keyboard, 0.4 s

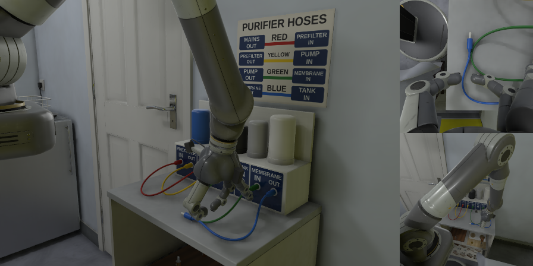R 22 343 698, -15 96 22, 70 -5 72, 18, tips 0 -22 158, 30 125 157, 0 19 160, -30 125 157. Camera 394, 0 21 98, 100 0 0

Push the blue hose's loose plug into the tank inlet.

> f34
